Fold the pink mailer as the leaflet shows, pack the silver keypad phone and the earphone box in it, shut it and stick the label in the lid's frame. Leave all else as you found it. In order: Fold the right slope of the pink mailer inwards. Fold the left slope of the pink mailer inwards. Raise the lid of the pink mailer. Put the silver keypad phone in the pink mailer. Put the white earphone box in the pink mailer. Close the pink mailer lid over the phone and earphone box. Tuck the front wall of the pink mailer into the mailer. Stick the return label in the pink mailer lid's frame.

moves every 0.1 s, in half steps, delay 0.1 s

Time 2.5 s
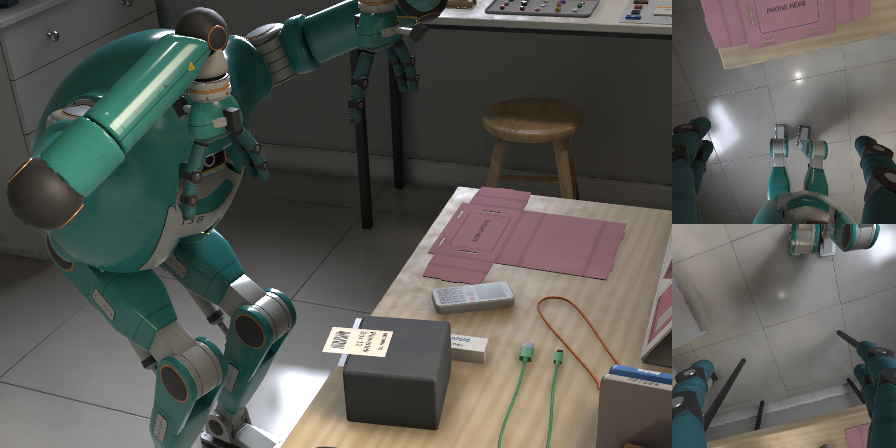C528 R452647554500600500561500579126t500425646i512574647m488574647e403624510 L513633598500600500439500421126t500575645i512426647m488426647e535609660

hold
L500502500
R500502500
Re494494499 Le502494504
Re490486501 Le501488506
Re488484501 Le501484508
R500504500e488484501 Le501486508
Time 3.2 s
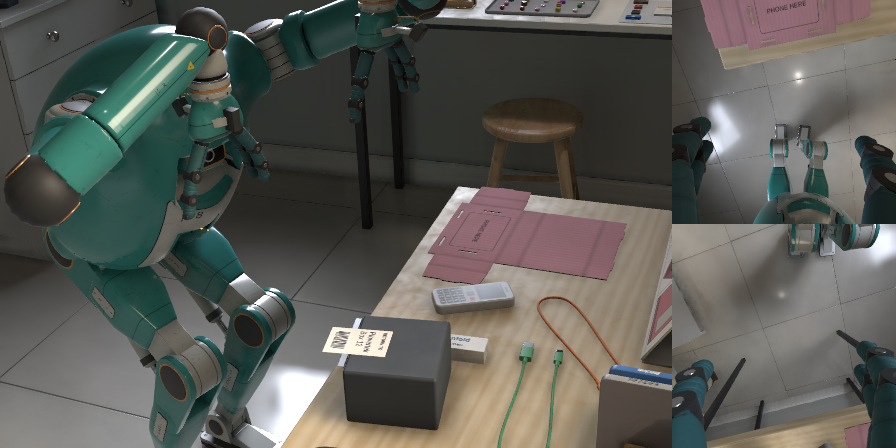C528 R452647554500600500561500579126t500425646i512574647m488574647e401622510 L513633598500600500439500421126t500575645i512426647m488426647e536606661

Re488480501 Le501482508
Re486480500 Le501480510
Re486480500 L500502500e501480510
Re488482501 Le501484508
Re490482501 Le501484506
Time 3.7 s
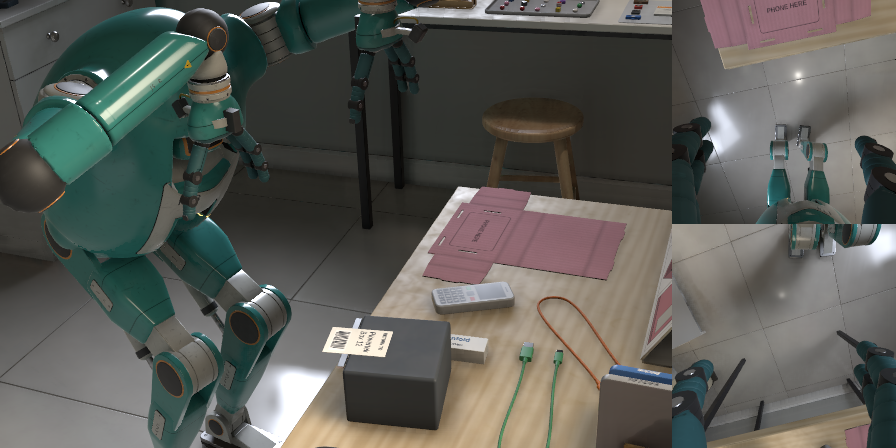C528 R452648554500600500561500579126t500425646i512574647m488574647e398617510 L513633598500600500439500421126t500575645i512426647m488426647e536602663

Re490480501 Le501482506
Re488476503 Le501476508
Re488474503 L500500500e501474510
R500500500e488472503 Le499474508
Re490476503 Le499478508
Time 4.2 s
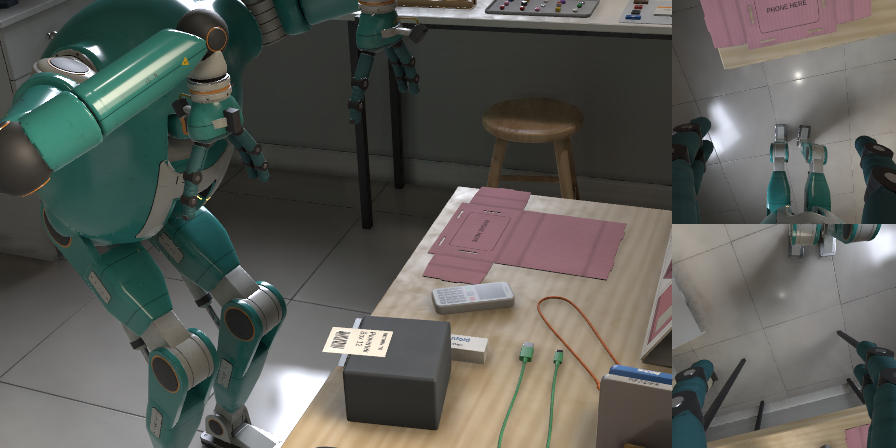C528 R452648554500600500561500579126t500425646i512574647m488574647e395609511 L513633598500600500439500421126t500575645i512426647m488426647e536595666

R500498500e492482501 L500500500e499482506
Re494488501 L500498500e500488504
R500498500
L500498500
hold
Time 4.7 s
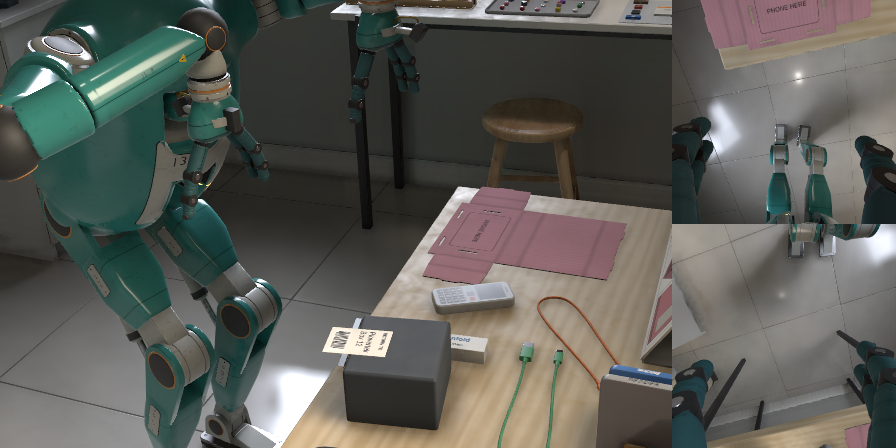C528 R452648554500600500561500579126t500425646i512574647m488574647e393607511 L513633598500600500439500421126t500575645i512426647m488426647e536592667

hold
hold
hold
B501500501
B509500511
B523502527
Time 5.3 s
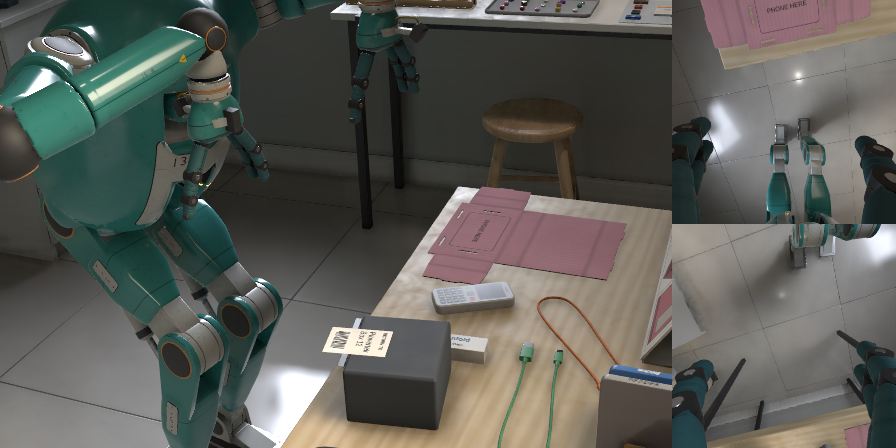C528 R452647554500600500561500579126t500425646i512574647m488574647e394606511 L513633598500600500439500421126t500575645i512426647m488426647e536592667

B538503544
B548504554
B549504557
B544504551
B532503538
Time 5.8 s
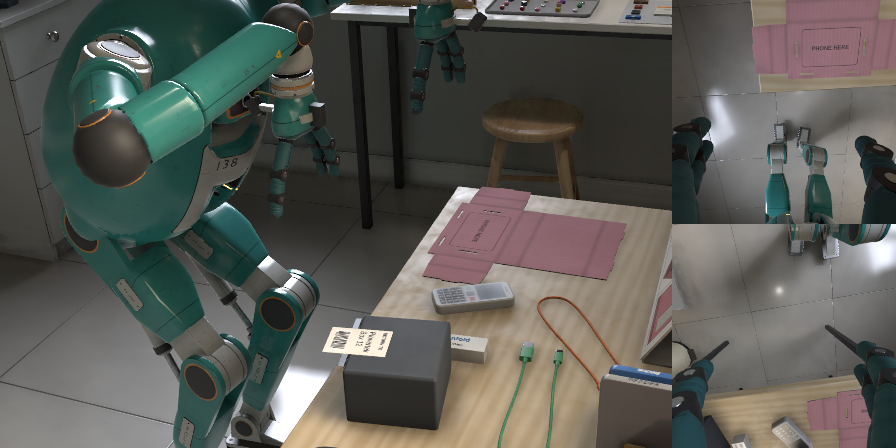C528 R490648552500600500546500589126t500425646i512574647m488574647e444606499 L542633607500600500454500411126t500575645i512426647m488426647e552592681

B516502520
hold
hold
hold
hold
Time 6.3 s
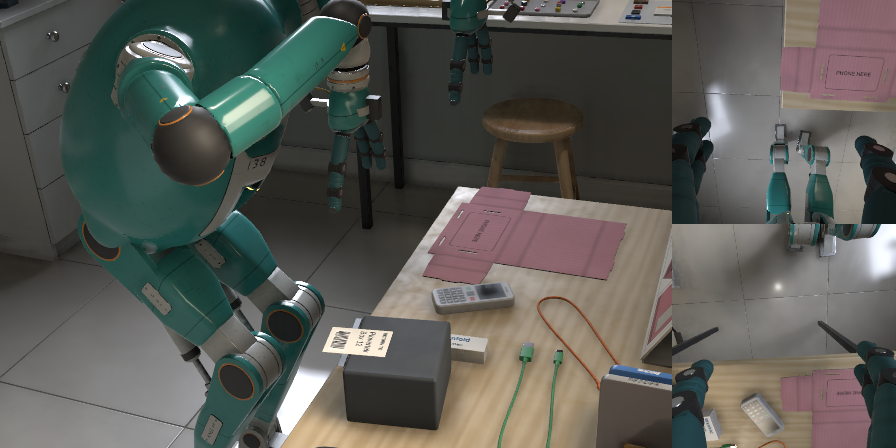C528 R500647554500600500541500591126t500425646i512574647m488574647e453606498 L549633611500600500459500409126t500575645i512426647m488426647e554592684

hold
hold
hold
Rt500505500i500495500m500495500 L503508492t500495500i500505500m500505500
Rt500512500i500488500m500488500 L506520481t500488500i500512500m500512500
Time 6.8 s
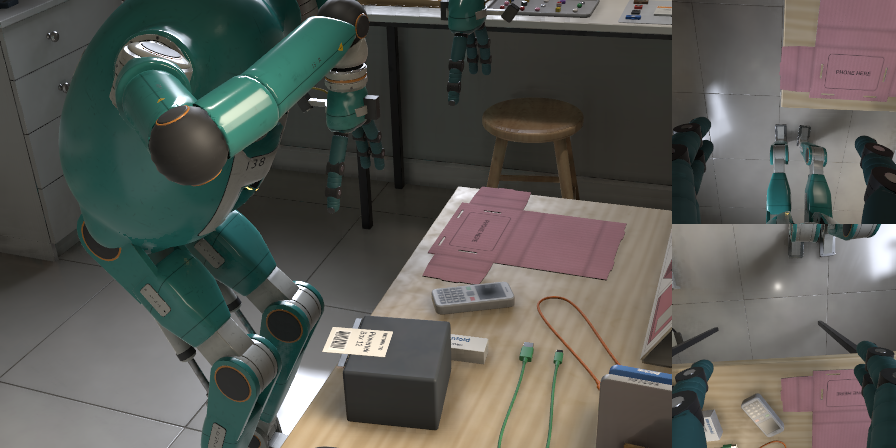C528 R500647554500600500541500591126t500425646i512573647m488573647e453606498 L549633611500600500459500409126t500575645i512426647m488426647e554592683

Ri500489500m500489500 L507530469t500488500i500512500m500512500
Rt500510499i500490499m500490499 L510536459t500490500i500511500m500511500
Rt500507500i500490500m500489500 L511540455t500493500i500511500m500511500
Rt500506500i500489500m500489500 L511540457t500495500i500511500m500511500
Rt500506500i500488500m500488500 L509540455t500495500i500511500m500511500
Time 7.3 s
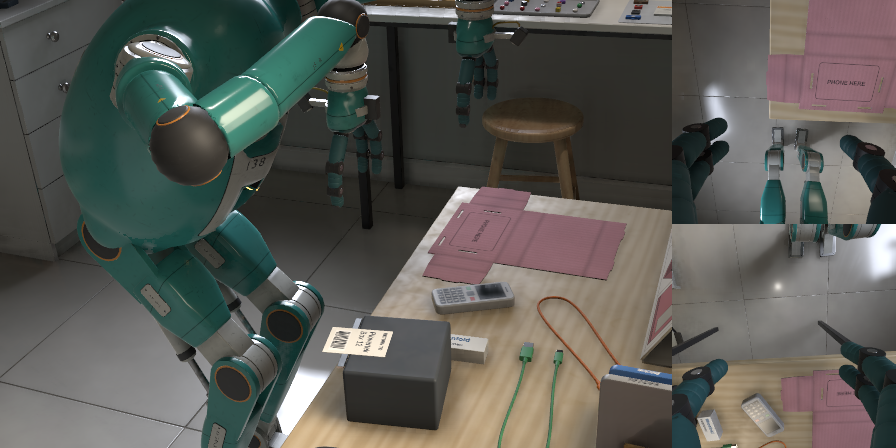C528 R500647554500600500541500591098t500441646i512556647m488556647e453606498 L552642601500600500459500409098t500559646i512444647m488444647e555598673

Rt500506500i500489500m500489500 L507540454t500494500i500511500m500511500
Rt500507500i500489500m500489500 L507538454t500492500i500511500m500511500
Rt500508500i500488500m500488500 L507538454t500492500i500511500m500511500
Rt500509500i500488500m500488500 L508538459t500491500i500512500m500512500
Rt500509500i500488500m500488500 L508540461t500491500i500512500m500512500
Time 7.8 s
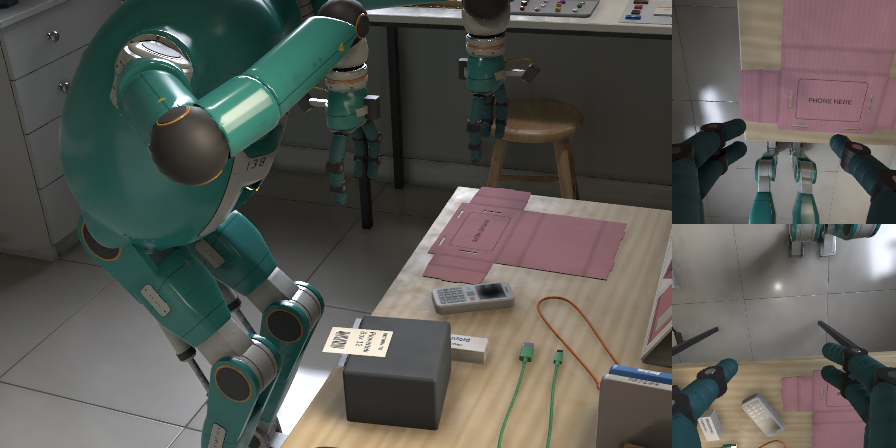C528 R500647554500600500541500591074t500450646i512541647m488541647e453606498 L554652590500600500459500409074t500550646i512459647m488459647e554602664

Rt500509500i500488500m500488500 L508542459t500491500i500512500m500512500
Rt500509500i500488500m500488500 L508544459498502500500t500491500i500513500m500513500
Rt500512500i500488500m500489500 L507548469t500489500i500512500m500512500
Rt500512500i500494500m500494500 L504554480t500488500i500506500m500506500
Rt500512500i500495500m500496500 L503552488t500487499i500504499m500504499
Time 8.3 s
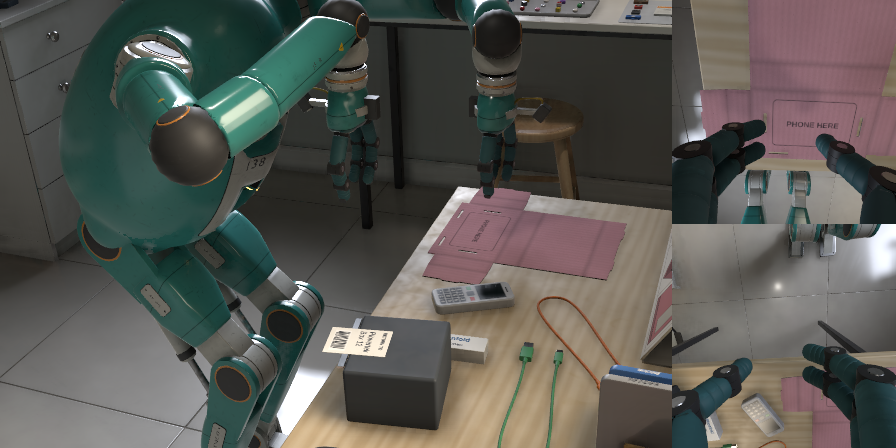C528 R500647554500600500541500591042t500464646i512523647m488523647e453606498 L556664579499600500458500409042t500536646i512477647m488477647e551609654

Rt500510500i500499500m500499500 L503544490t500487499
Rt500507498i500493498m500493498 L502534496t500493498i500507498m500507498
Rt500504500i500499500m500499500 L498522498t500497500i500501500m500501500
Rt500506499i500496499m500496499 L498512500t500495498i500503499m500503499
Rt500513496i500492497m500492497 Lt500486495i500508497m500508497
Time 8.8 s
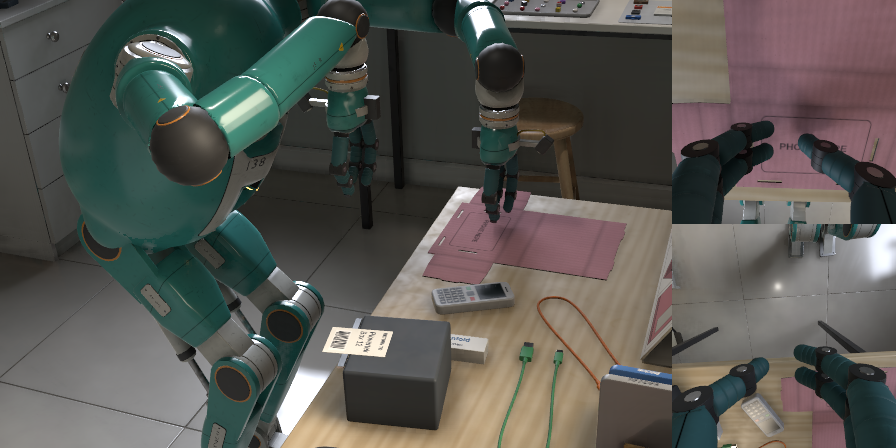C528 R500647554500600500541500591021t500478645i512517646m488517646e453606498 L556676577500600500458499409021t500522645i512483646m488483646e550615652

Rt500501500i500502500m500502500 Lt500499500i500501500m500501500
Ri500504501m500504501 Lt500496499i500503499m500503499
Lt500506503i500494502m500494502
L500504498
L502510498i500495502m500495502
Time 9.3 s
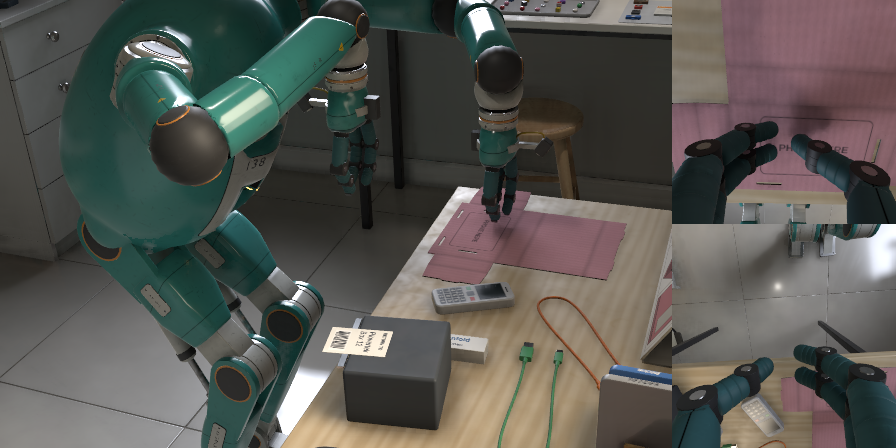C528 R500647554500600500541500591019t500481645i512517646m488518646e453606498 L556676577500600499458499409012t500515643i512486645m488486645e550615652

L502512498t500502501
L502510498
L502508498
L500500500
hold
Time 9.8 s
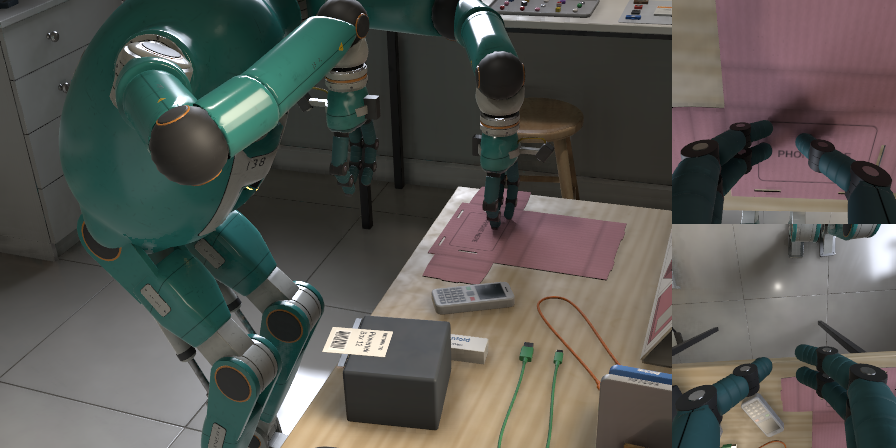C528 R500647554500600500541500591020t500481645i512518646m488518646e453606498 L557678577500600500458500409021t500519645i512482647m488482647e550616651

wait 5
L500502500
L500504500
L500506500
L500508500502500500500
Li500499500
hold
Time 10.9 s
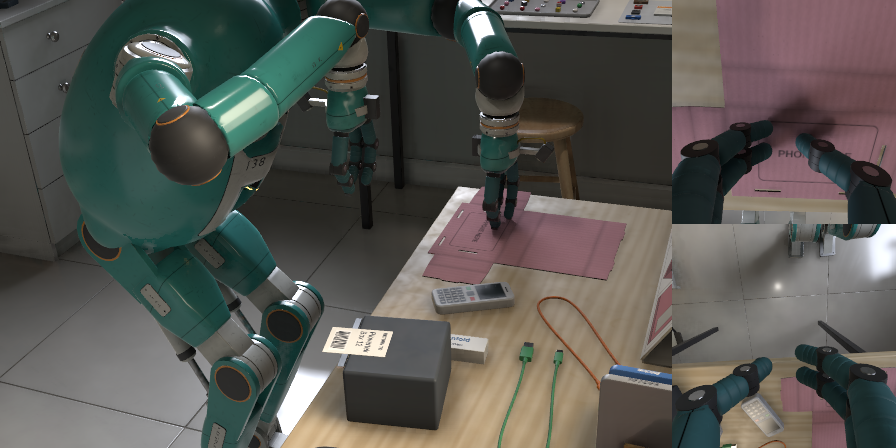C528 R500647554500600500541500591020t500481645i512518646m488518646e453606498 L557678577500600500459500409021t500519645i512482646m488482646e550616651

L500508502500500500500
L499506506
L499508514m500499500
L496508520
L495508524
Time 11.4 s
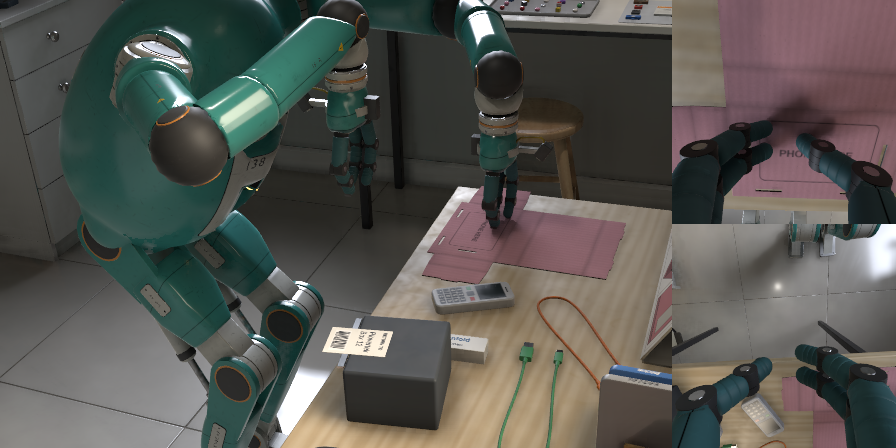C528 R500647554500600500541500591020t500481645i512518646m488518646e453606498 L557678578500600500459500409021t500520645i512482646m488482646e551616652

L495508526
L495508526
L496508522m500499501
L496508516i500499501
hold
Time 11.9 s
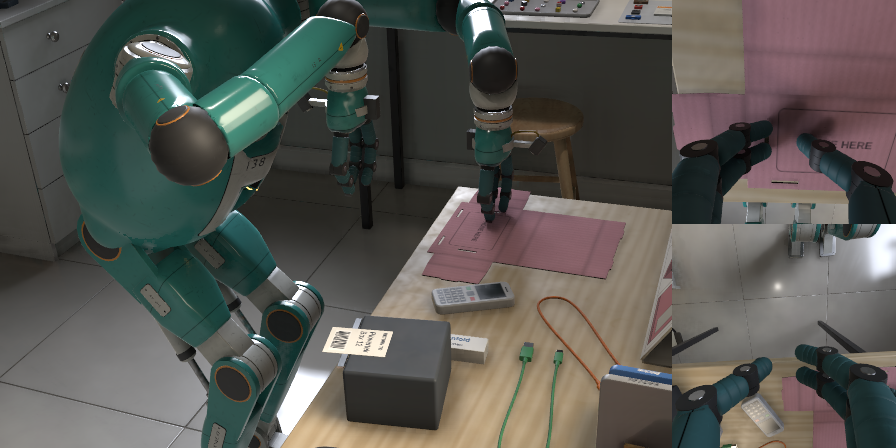C528 R500647554500600500541500591020t500481645i512518646m488518646e453606498 L555678584500600499459499409022t500520645i512482646m488481647e553616659

hold
L500502500
L498496496
L497490488502500500500
L496486479
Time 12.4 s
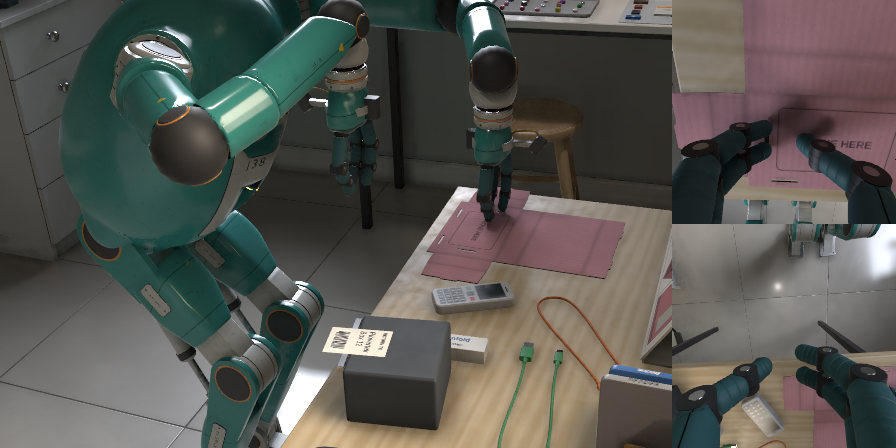C528 R500647554500600500541500591020t500481645i512518646m488518646e453606498 L555677583500600500459500409022t500520645i512481647m488481647e552615657

L497488474
L499492472i500500499
L499498472
L501500476
L502500482
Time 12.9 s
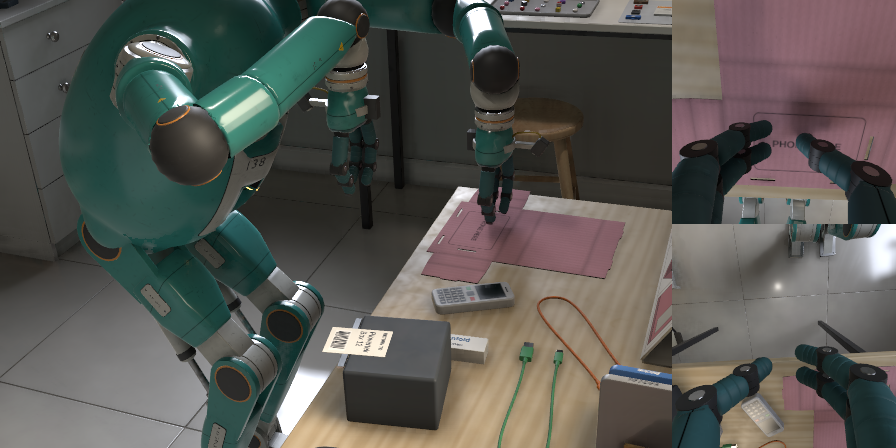C528 R500647554500600500541500591020t500481645i512518646m488518646e453606498 L555675576500600501459501409022t500520645i512481646m488481647e550614651

L500500486
hold
L500500498
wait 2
Lt500497501i500501501m500501500
Lt500484501i500506502m500502503
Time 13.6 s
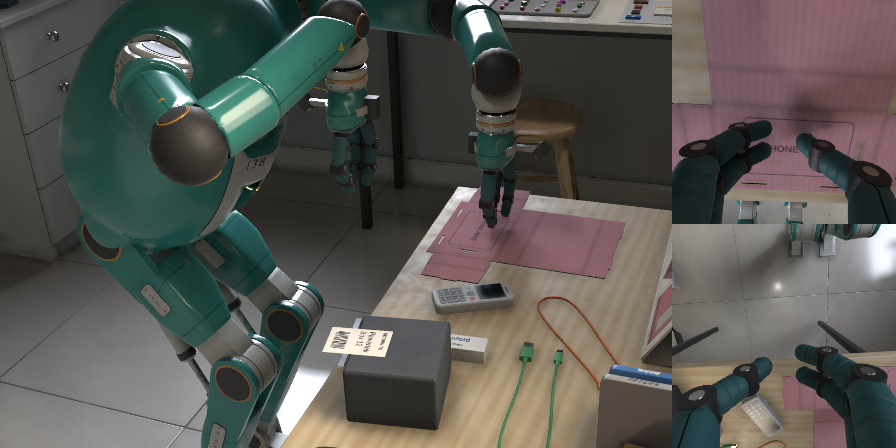C528 R500647554500600500541500591020t500481645i512518646m488518646e453606498 L555675574500600501459501409021t500519646i512481646m488481647e549614648

Lt500464497i500501508m500506507
Lt500449487i500508508m500508507
Lt500455482
Lt500472485m500506501
Lt500477484m500507500
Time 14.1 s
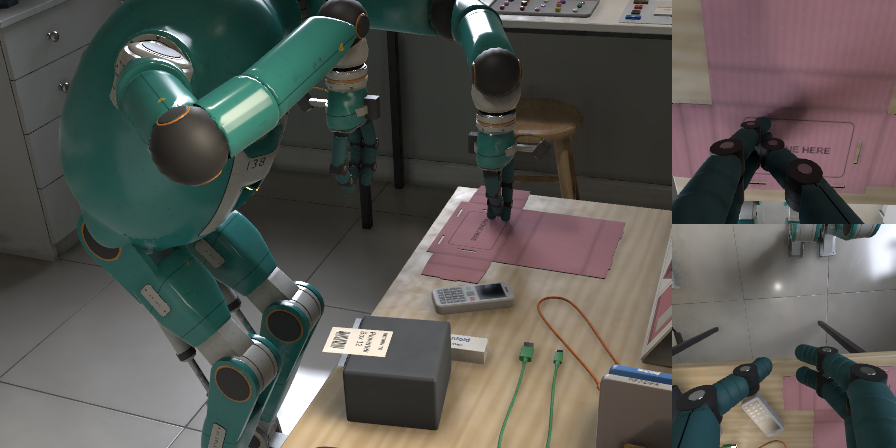C528 R500647554500600500541500591020t500481645i512518646m488518646e453606498 L555675574500600501459500409000t500480644i512478657m488478657e549614648

Lt500481487
Lt500483488m500509499
L500500500504500498500t500485490m500508499
L500500500508500497500
L498502498513500493500
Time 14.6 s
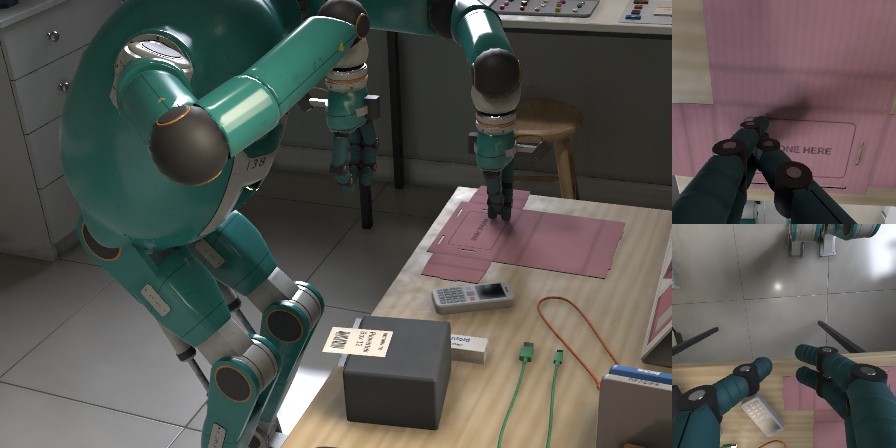C528 R500647554500600500541500591020t500481645i512518646m488518646e453606498 L555675574501600503459503409000t500478643i512477657m488476657e548614647

L498502498517500488500
L498502498520500486500
L498502500522500486500
L500502500519500488500
L500502500517500490500
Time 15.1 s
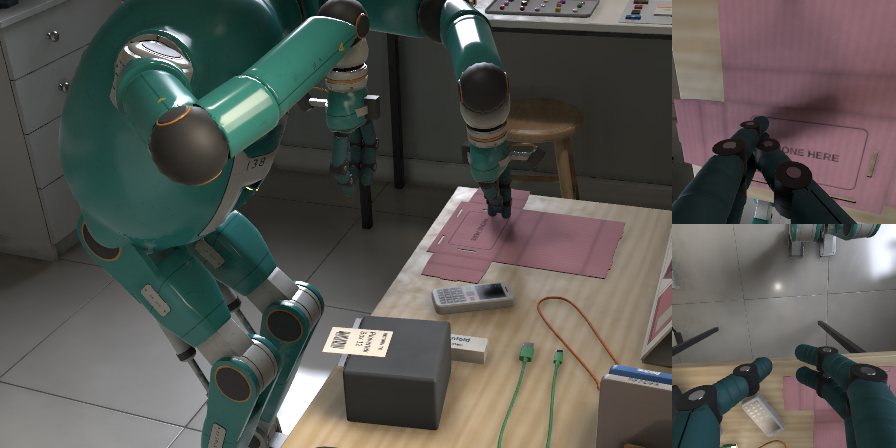C528 R500647554500600500541500591020t500481645i512518646m488518646e453606498 L555676574512597521460525412000t500478643i512477657m488476657e542612636

L500504500515500492500
L498502498511500493500
L498500500507500495500
hold
hold
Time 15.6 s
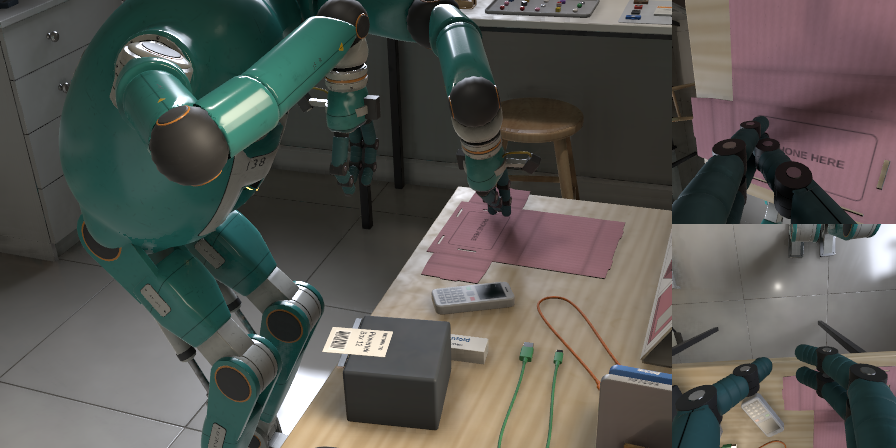C528 R500647554500600500541500591020t500481645i512518646m488518646e453606498 L555676574518594530462535414000t500478643i512477657m488476657e538612630

hold
L500504500
L500508500
L500510500
L500506500
L500506500
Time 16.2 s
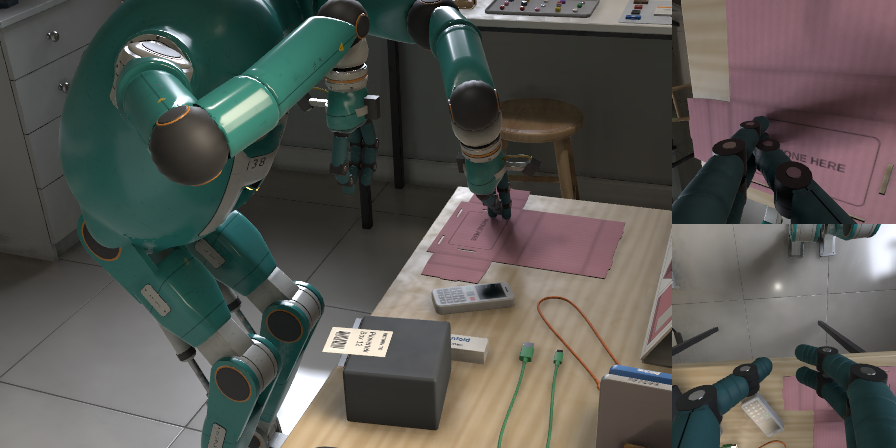C528 R500647554500600500541500591020t500481645i512518646m488518646e453606498 L555678574517594530462534414000t500478643i512477657m488476657e538613630

L500506500
L502506500
hold
L500500500
hold
hold
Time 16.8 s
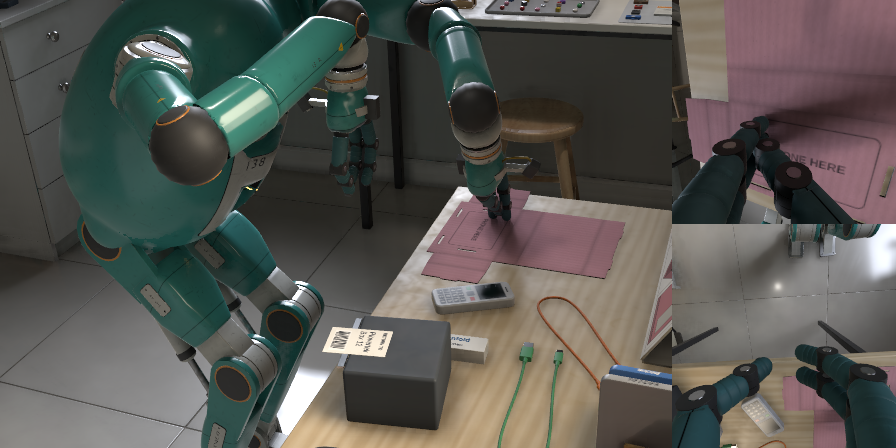C528 R500647554500600500541500591020t500481645i512518646m488518646e453606498 L555678574518594530462535414000t500478643i512477657m488476657e537613630

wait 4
L500504502
hold
L500504500
L500506502
L499506506
L499506510
L498506516
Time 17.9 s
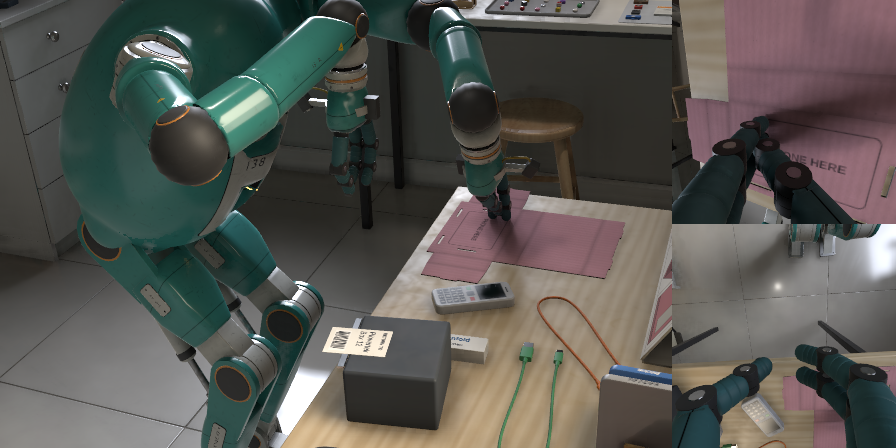C528 R500647554500600500541500591020t500481645i512518646m488518646e453606498 L555678575518594530462535414000t500478643i512477657m488476657e538613631

L498506520
L496508520
L496508520
L496506518
L499506514
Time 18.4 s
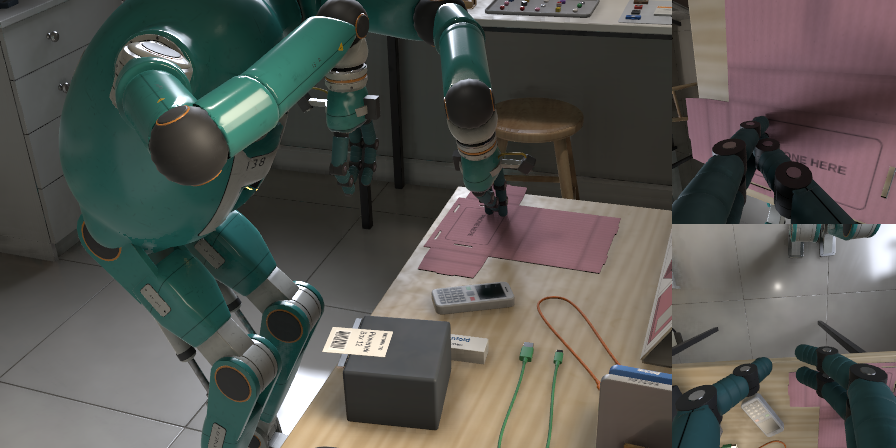C528 R500647554500600500541500591020t500481645i512518646m488518646e453606498 L554678579518594530462535414000t500478643i512477657m488476657e541613635

L499508508
hold
hold
L500508504
L499508508
L499508514
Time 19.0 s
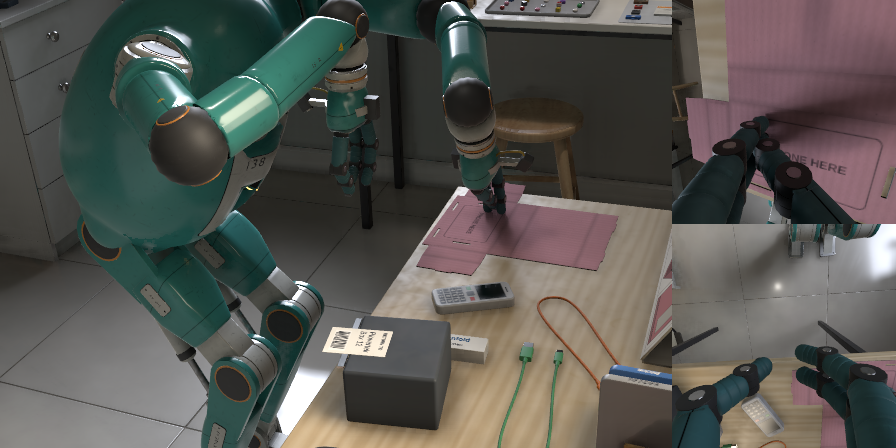C528 R500647554500600500541500591020t500481645i512518646m488518646e453606498 L554678580518594530462535414000t500478643i512477657m488476657e542613636

L498508522
L495508528
L495510532
L495508532
L494508534m500510499
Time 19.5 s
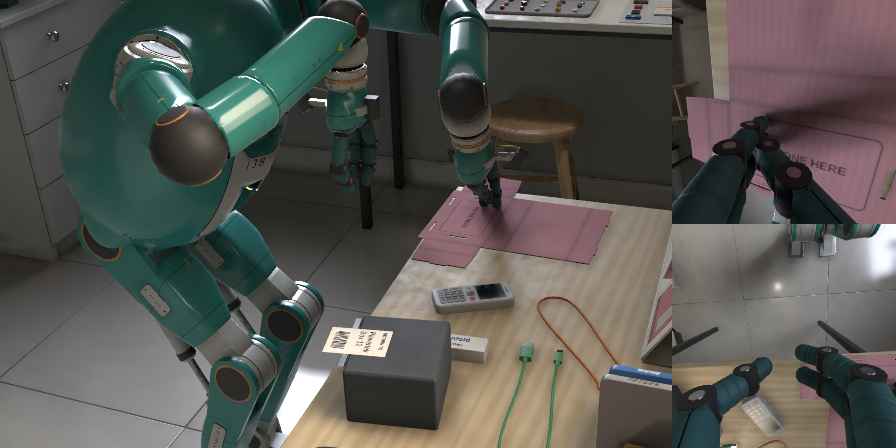C528 R500647554500600500541500591020t500481645i512518646m488518646e453606498 L553678586518594530462535414000t500478643i512477657m488476657e545612642

L492508535
L492510535m500509499
L494510534
L495508532
L495510530
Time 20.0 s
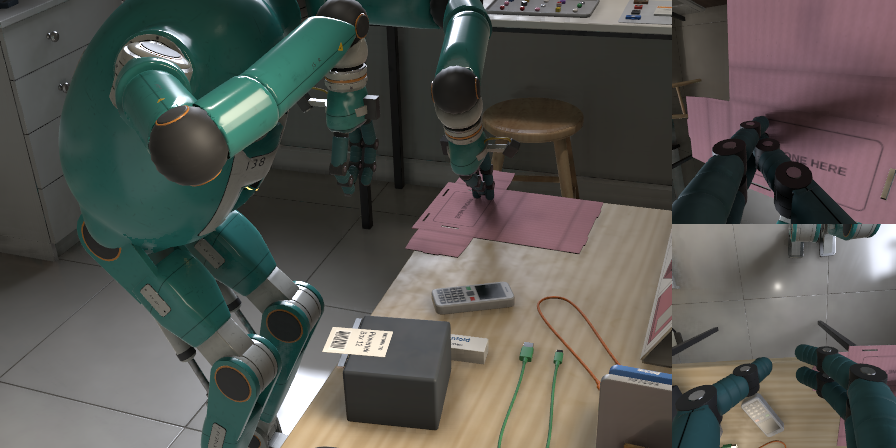C528 R500647554500600500541500591020t500481645i512518646m488518646e453606498 L551678595518594530462535414000t500478643i512477657m488476657e550612651

L495510524
L496508520
L498508516
L499510510
hold
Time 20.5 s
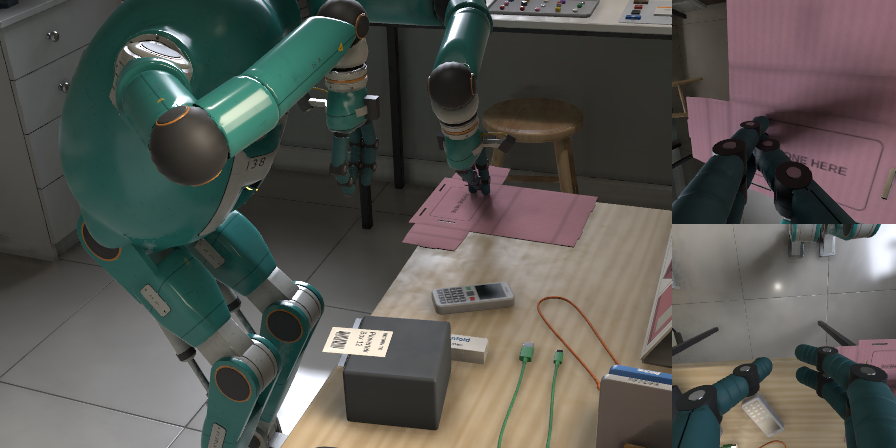C528 R500647554500600500541500591020t500481645i512518646m488518646e453606498 L550678599518594530462535414000t500478643i512477657m488476657e551611654

L500508504
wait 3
R502504504502502500500
R503510510506504499500
R504520517510506499500
R505528525516510500500 L500510504
R506536535522514500500
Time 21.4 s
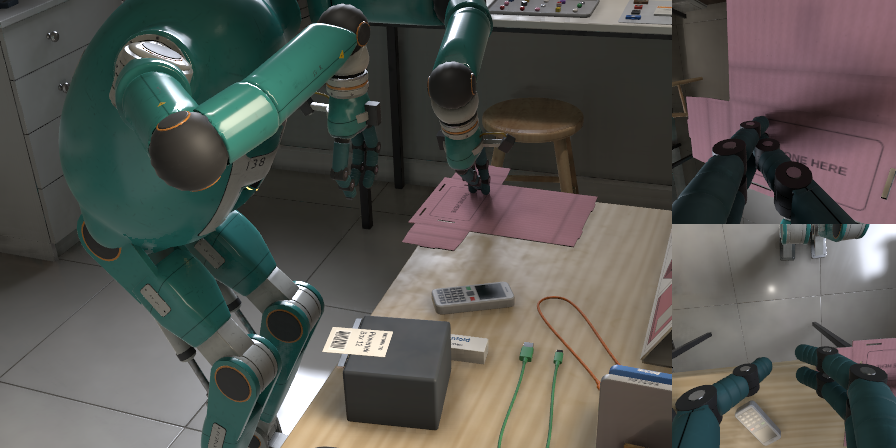C528 R501651558501600508545493589020t500481645i512518646m488518646e453609498 L550678599518594530462535414000t500478643i512477657m488476657e551611654

R508542541528518499500 L500508504
R509544547532522499500
R508546553536526502500
R510548559540530502500
R509546563544536503500
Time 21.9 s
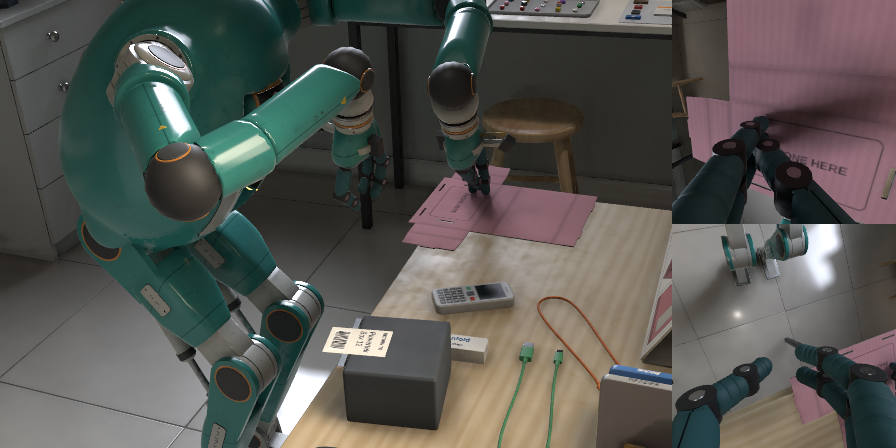C528 R503664572505592538564468570020t500480645i512518646m488518646e449620497 L550678599518594530462535414000t500478643i512477657m488476657e551611654

R507540563548540505500
R508534559549542507500
R508528555551544510500
R509522549553546512500
R512518541555550512500
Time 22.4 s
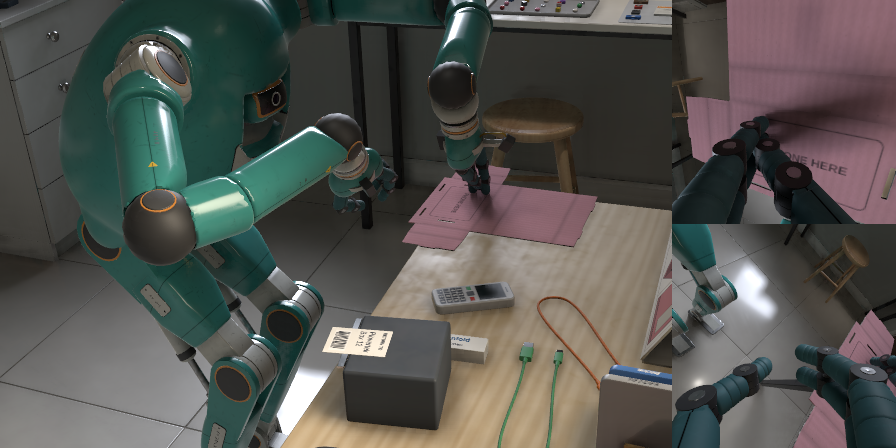C528 R506672589521567571587453518021t500480645i512518646m488518646e438635498 L550678599518594530462535414000t500478643i512477657m488476657e551611654

R513512530555550514500
R510508519555550514500
R509506507553552514500
R507504495553550516500
R506504485551548514500
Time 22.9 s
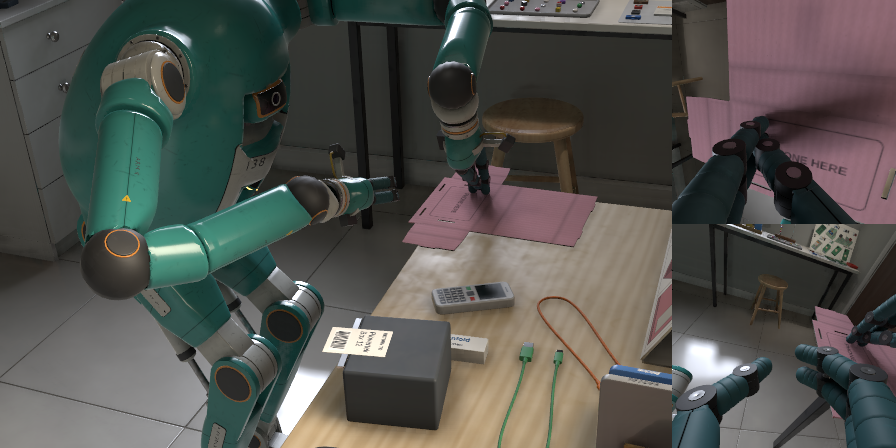C528 R509673593552532579585474455021t500480645i512518646m488518646e420648501 L550678599518594530462535414000t500478643i512477657m488476657e551611654

R503504474547548513500
R499504468543546513500 L500510504
R496504463539542510500e440516520
R492504463535538508500
R490506463532534505500e452512519 L500508504
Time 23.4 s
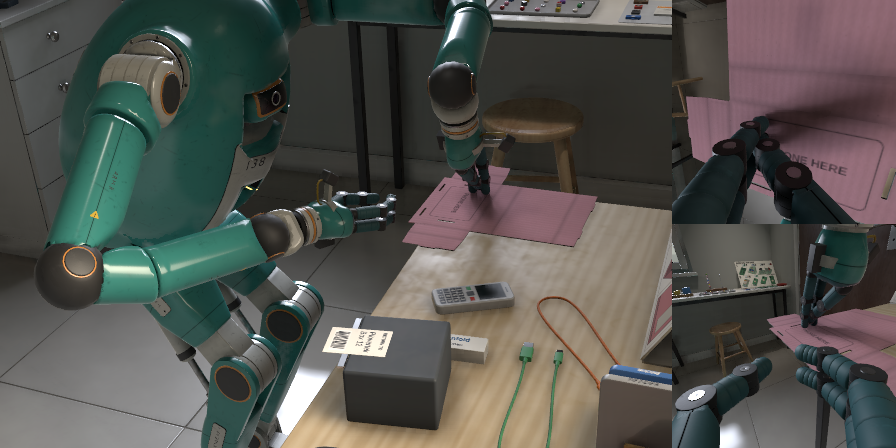C528 R509674585577512563562505422021t500480645i512518646m488518646e406652505 L550678599518594530462535414000t500478643i512477657m488476657e551611654

R490506465528530505500
R489506469522524504500 L500510504
R491504475518520504500
R492504481512516501500e483498508 L500508504
R495502487506510501500
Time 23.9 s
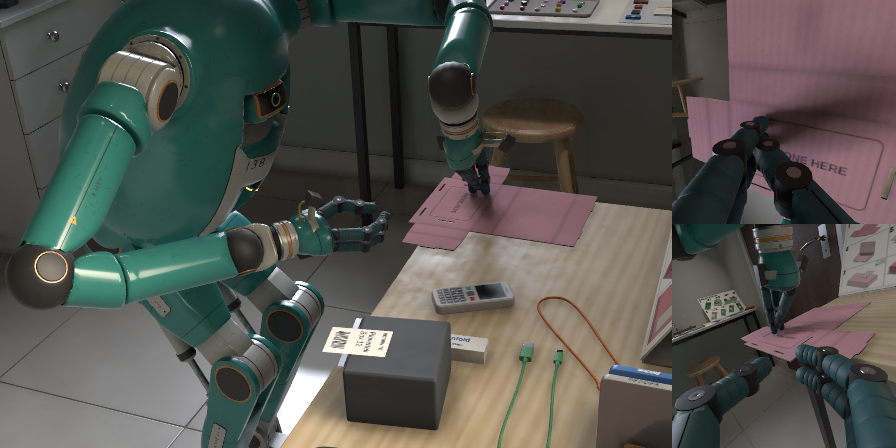C528 R506675575590503542540526412021t500480645i512518646m488518646e394653510 L550678599518594530462535414000t500478643i512477657m488476657e551611654

hold
R500500500502500500500 L500510502
hold
hold
R502502500504504500500 L500508504498500502500
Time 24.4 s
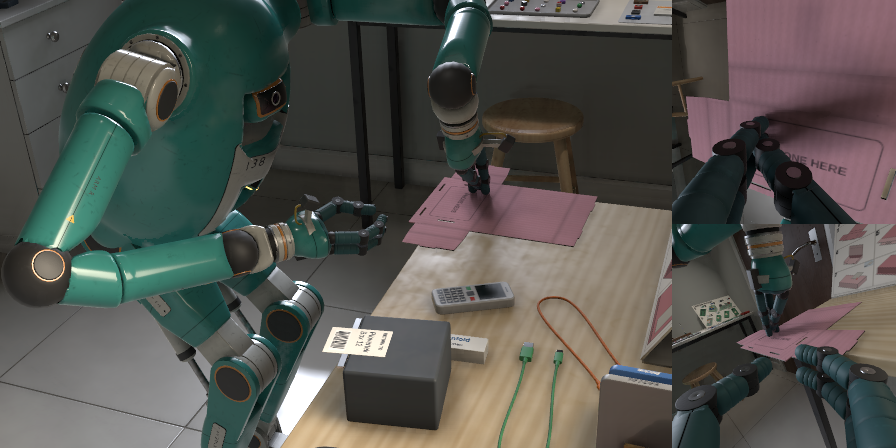C528 R506675575591503541539528412021t500480645i512518646m488518646e394653510 L550678599518594530462535414000t500478643i512477657m488476657e551611654

R502504500512506499500
R502506500520510498500
R502506500524514499500
R502506502526516501500
R502508502526516501500
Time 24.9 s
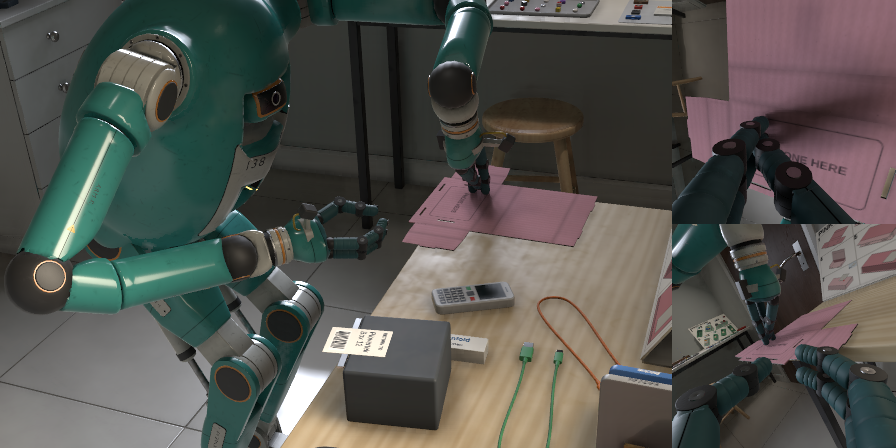C528 R507676575595496531530544415021t500480645i512518646m488518646e391660516 L550678599518594530462534414000t500478643i512477657m488476657e551611654

R504508500526516499500
R504508500526516499500
R502506502526516499500
R500506502528516499500
R500506502526516499500
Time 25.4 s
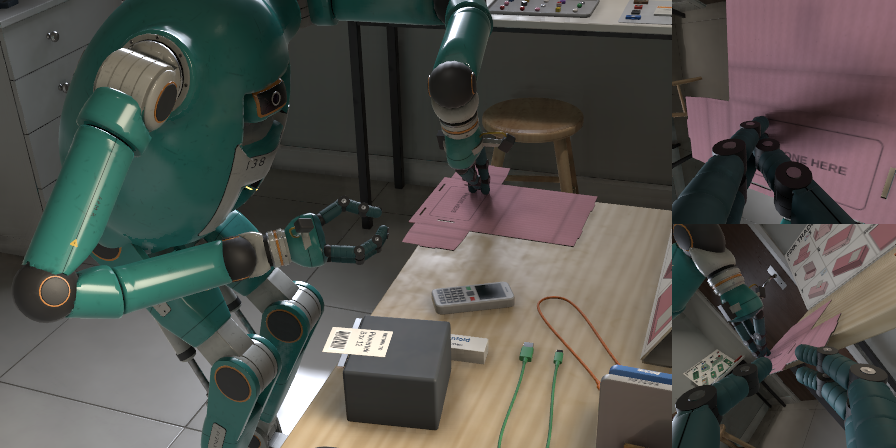C528 R507678575598489514518565426021t500480645i512518646m488518646e388670527 L550678599518594530462534414000t500478643i512477657m488476657e551611655

R502506502526514499500
R502504502526514499500
R502504502526516501500
R502506504526516501500
R504506504526516499500
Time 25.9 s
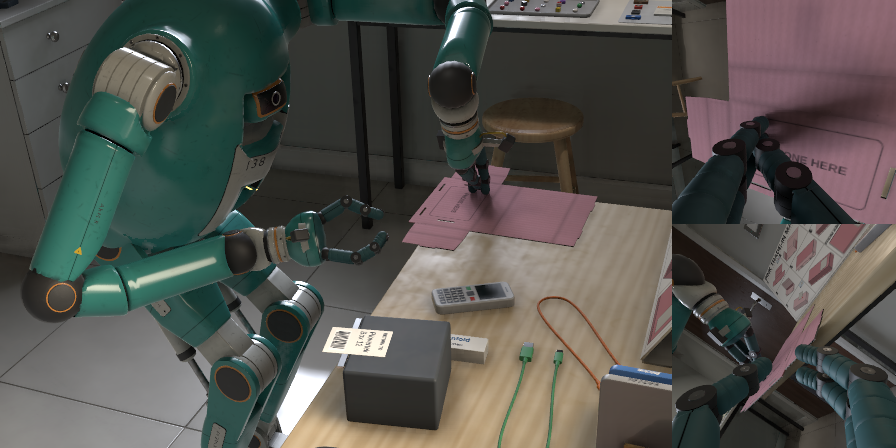C528 R507679575599487498509580441021t500480645i512518646m488518646e386676536 L550678599518594530462534414000t500478643i512477657m488476657e551611655

R504506502526516499500
R504506502526516499500e504522541
R504504502526516499500
R504502500528514499500
R504502500528514499500
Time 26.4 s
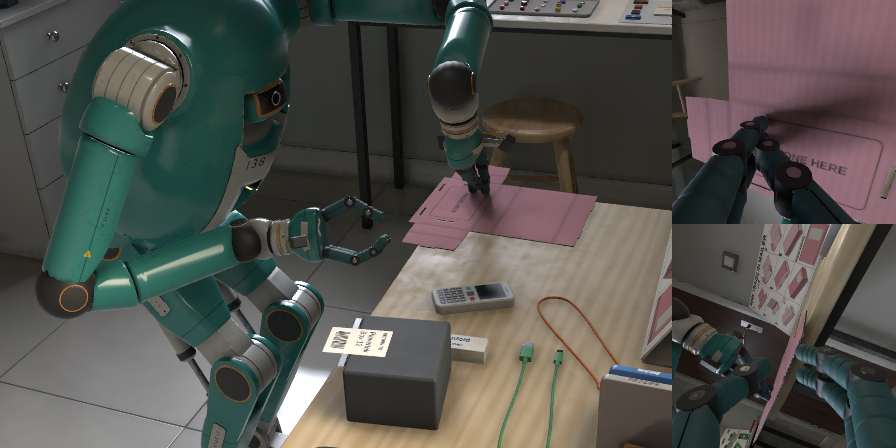C528 R508680575597489480503593463021t500480645i512518646m488518646e387683548 L550678599518594530462534414000t500478643i512477657m488476657e551611655

R504504502526516501500
R502504502526516501500
R502504502526516499500
R504504502526516499500
R506506501524514499500
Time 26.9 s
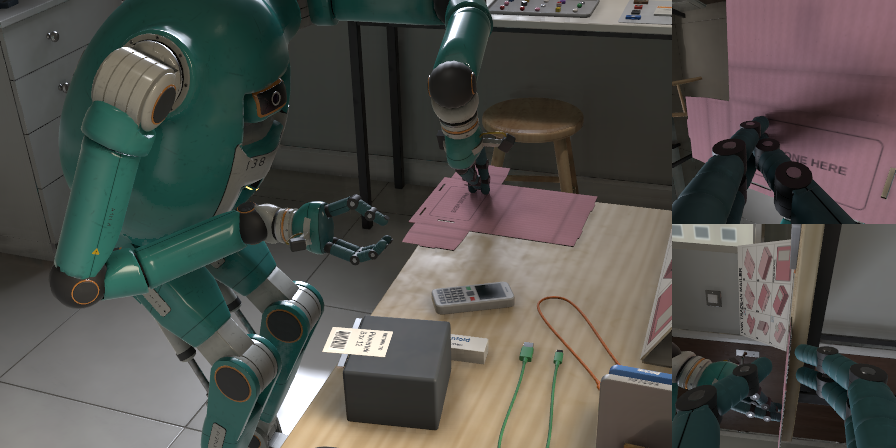C528 R509681575592496462500600490021t500480645i512518646m488518646e388688565 L550678599518594530462534414000t500478643i512477657m488476657e551611655

R513506495518510500500
R519506492510506501500
R521504492504502500500
R517502492
hold
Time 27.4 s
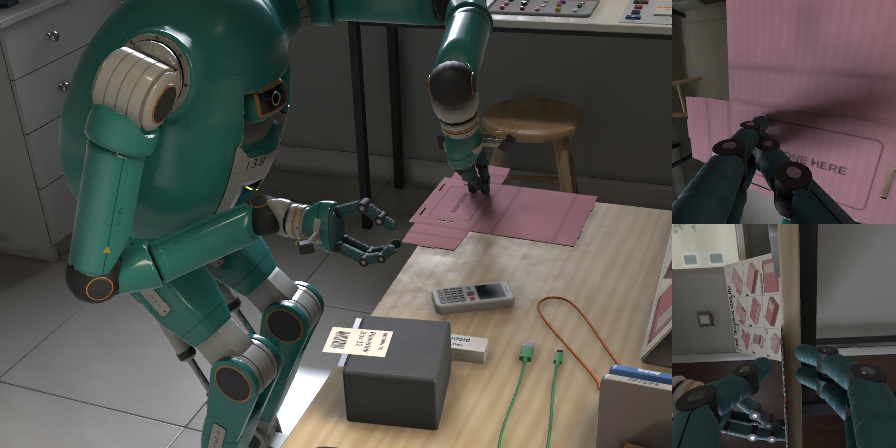C528 R513683573590500457500600500021t500480645i512518646m488518646e391690569 L550678599518594530462534414000t500478643i512477657m488476657e551611655

hold
hold
R504500498
R506500497
R511498495
R515498496
